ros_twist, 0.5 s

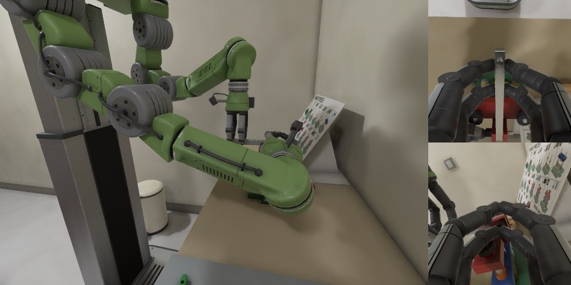R 549 22 176, -5 100 2, 94 6 -34, 0, tips 18 -4 147, 18 6 147, -18 4 145, -18 -6 146. L 423 57 167, -5 -1 -100, -1 100 0, 5, tips 19 10 146, 18 -11 146, -18 -10 146, -18 11 146. Base. Camera 544 -552 345, -30 91 -28, 95 29 -6

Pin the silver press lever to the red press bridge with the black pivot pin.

right_twist: {linear: {x: 0.001, y: -0.009, z: 0.000}, angular: {x: 0.00, y: 0.00, z: 0.00}}
right_gripper: {position: 0.000}
right_thumb: {thumb_x: 0.000, thumb_y: 0.000, thumb_z: 0.000}
right_index: {index_x: 0.000, index_y: 0.000, index_z: 0.000}
right_middle: {middle_x: 0.000, middle_y: 0.000, middle_z: 0.000}
right_ring: {ring_x: 0.000, ring_y: 0.000, ring_z: 0.000}
left_twist: {linear: {x: 0.000, y: 0.002, z: 0.000}, angular: {x: 0.00, y: 0.00, z: 0.00}}
left_gripper: {position: 0.000}
left_thumb: {thumb_x: -0.002, thumb_y: 0.001, thumb_z: 0.001}
left_index: {index_x: 0.000, index_y: 0.000, index_z: 0.000}
left_middle: {middle_x: 0.002, middle_y: -0.002, middle_z: 0.003}
left_ring: {ring_x: 0.002, ring_y: 0.000, ring_z: 0.000}
cmd_vel: {linear: {x: 0.000, y: 0.000}, angular: {z: 0.002}}
